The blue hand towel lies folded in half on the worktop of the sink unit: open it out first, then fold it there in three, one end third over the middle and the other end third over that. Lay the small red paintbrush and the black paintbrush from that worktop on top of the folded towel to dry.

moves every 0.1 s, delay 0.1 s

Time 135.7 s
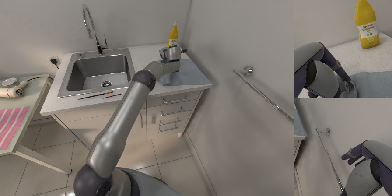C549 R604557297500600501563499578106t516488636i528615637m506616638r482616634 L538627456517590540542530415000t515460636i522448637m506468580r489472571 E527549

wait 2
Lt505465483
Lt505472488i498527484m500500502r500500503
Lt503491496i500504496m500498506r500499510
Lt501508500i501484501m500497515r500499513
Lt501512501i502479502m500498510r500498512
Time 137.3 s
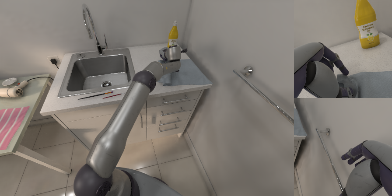C549 R604557297500600501563499578106t516488636i528615637m505616638r482616634 L538627456517590540543530415009t517471637i524427638m506464598r489469588 E527549

L497483492
L496478489
L499478486498502501500
L503483483496503502500
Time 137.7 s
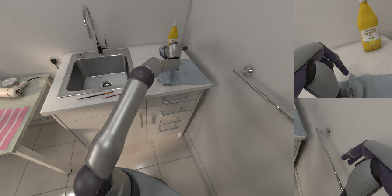C549 R604557297500600501563499578106t516488636i528615637m505616638r482616634 L536621453517590540543530415009t517471637i524427638m506464598r489469588 E527549

L508491479493505503500
L512496474490508503500
L516500472489510503500
L517501471489511504500
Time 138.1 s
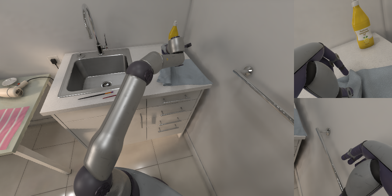C549 R604557297500600501563499578106t516488636i528615637m506616638r482616634 L540616443516594530534523409009t517471637i524427638m506464598r489469588 E527549

L518502471490511504500
L518502470490511503500
L517502470490512502500
L516502472491511502500
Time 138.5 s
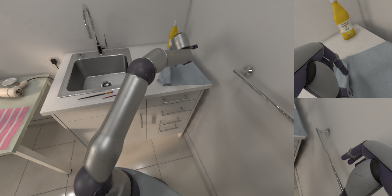C549 R604557297500600501563499578106t516488636i528615637m506616638r482616634 L547617430515598513518510402009t517471637i524427638m505464598r489469588 E527549

L511502480494508501500
L508501486496506500500
L503500493
L501500498499501500500
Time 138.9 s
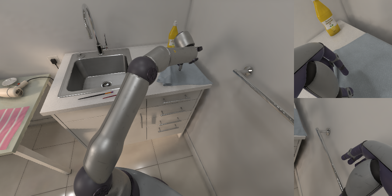C549 R604557297500600501563499578106t516488636i528615637m506616638r482616634 L553618420514599501504501400009t517471637i524427638m505464598r489469588 E527549

hold
hold
L501504502t500502500i500498500
L503509505t500508500i501492500
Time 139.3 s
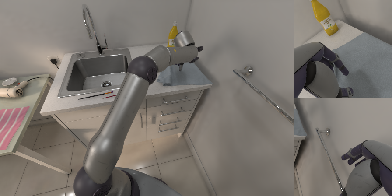C549 R604557297500600501563499578106t516488636i528615637m505616638r482616634 L553618419514599500504500400009t517471637i524427638m506464598r489469588 E527549

L505515508t500513500i501487500
L506519509t500517500i502484500
L505521509500499501500t500518500i502483500
L504519507t500519500i502482500
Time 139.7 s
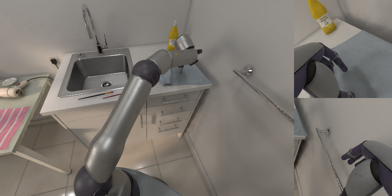C549 R604557297500600501563499578106t516488636i528615637m505616638r482616634 L555624422514599500503500400027t517483637i526414638m505464598r489469588 E527549

L503513504t500518500i502482500
L501507502t500516499
Li501491500
L500502500
